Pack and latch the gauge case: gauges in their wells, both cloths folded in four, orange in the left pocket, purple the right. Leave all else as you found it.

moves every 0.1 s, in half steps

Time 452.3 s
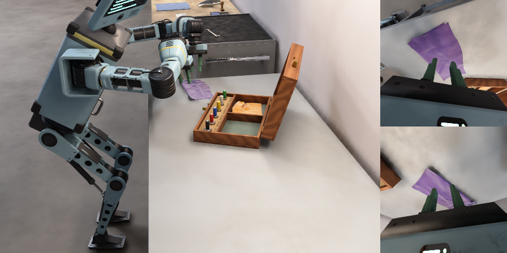C528 R489679705518597514409511540032e468646623 L502679740498595469591489461032e461646820

R501498520508528503500 L522500485504528503500e522492461
R503498521508528501500 L520500485505528505500
R505502521508528501500 L520502485505530505500
R505502521508528503500 L520500485506530503500
R505502521508528503500 L520502485506528503500
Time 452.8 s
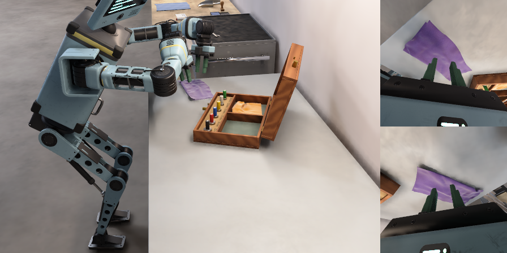C528 R489679711520597516423505564032e469646627 L508679736486596475577495436032e467644809

R505502521508528503500 L518502484505528505500
R505502521508528501500 L516502486503528505500
R503504519506528501500 L512504486504528503500
R503506519504530501500 L510508485504528503500
R505510521504530501500 L508510483502530502500
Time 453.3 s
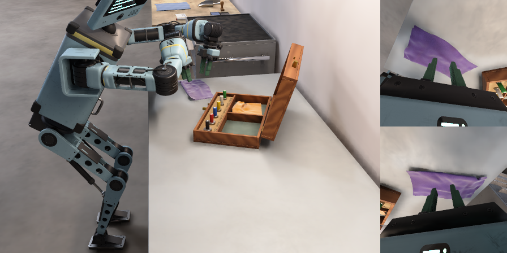C528 R491680716523596515443500582032e470647633 L511680732477596484557500418032e471643796

R505512521502528498500 L506512485500530500500
R503514519500528498500 L502514484500528500500
R504514517500530498500e505498525 L500516486500528500500
R504514513500526498500e503498521 L498514488500526500500
R503512510500522500500e503502519 L498512488500524500500
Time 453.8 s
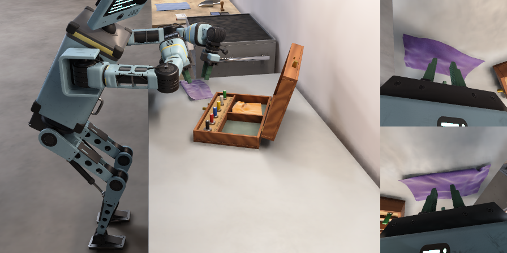C528 R492684721527596509466500594032e472647640 L512684728473596490534500406032e472644787

R501510508502518500500e502504514 L497510490500518500500e502498484
R501506506500512500500 L499506494500512500500
R501502504500506498500 L500500498
R500502502
L500502500
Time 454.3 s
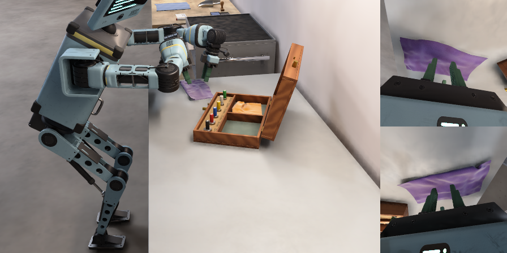C528 R492685722529596508474500597032e472648642 L512685727472596492526500404032e473644785

hold
hold
R500504500 L500504500
R500510500 L502510500500502502500
R498516498500502502500 L502516498
R498518498 L502518498500502500500
